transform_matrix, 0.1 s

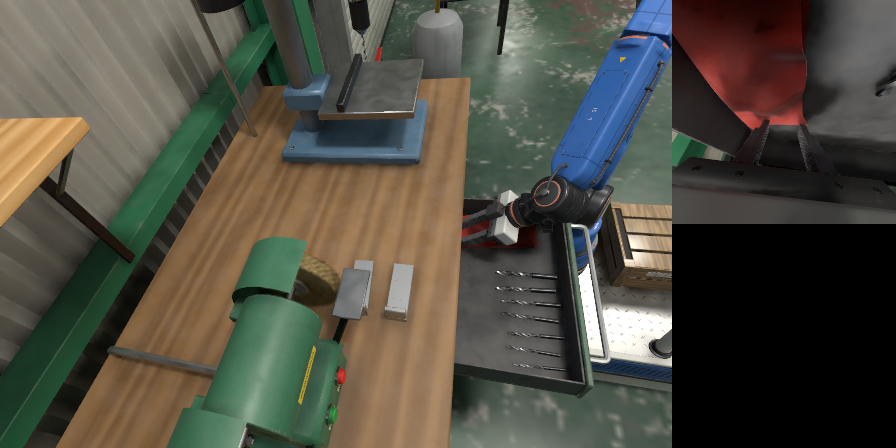R 603 164 19, 71 -10 -70, 12 99 -2, 53. Camera 614 802 895, 30 -57 -77, -95 -23 -20
matrix: -0.692 0.124 0.711 0.603 0.073 0.992 -0.103 0.164 -0.718 -0.019 -0.696 0.019; gripper: 0.053

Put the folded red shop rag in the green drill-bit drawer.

matrix: -0.693 0.137 0.708 0.603 0.081 0.990 -0.111 0.164 -0.717 -0.019 -0.697 0.017
